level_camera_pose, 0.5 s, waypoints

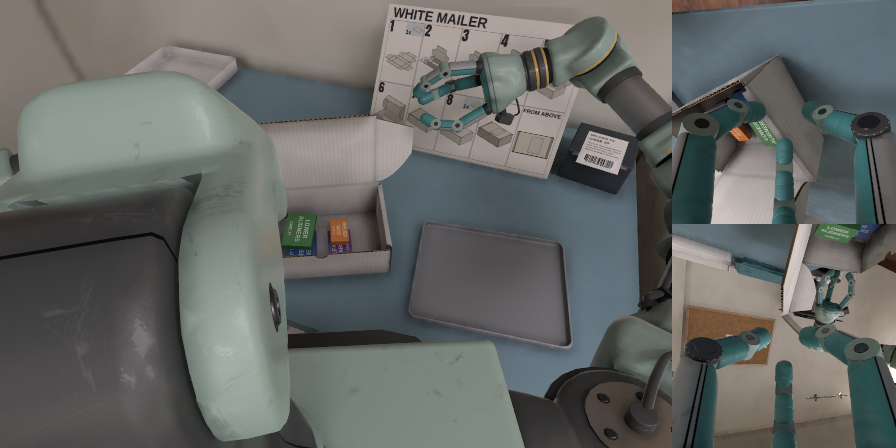R 125 396 598, -93 34 9, -20 -30 -93, 32, tips 0 -23 147, 21 12 147, -21 12 147. L -198 564 473, 38 92 2, -92 38 -5, 38, tips 0 27 147, 24 -14 146, -24 -13 146. Base. Camera 1511, -4 76 65, 100 6 0
R531599400407534509480470407032t500500500i500500500m500500500 L451641368538592502408538495038t500500500i500500500m500500500 B500500500

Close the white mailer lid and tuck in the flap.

R536608409410538519459435436014t500510500i491495500m507495500 L451643368537593502407537495041i503503501m498497502
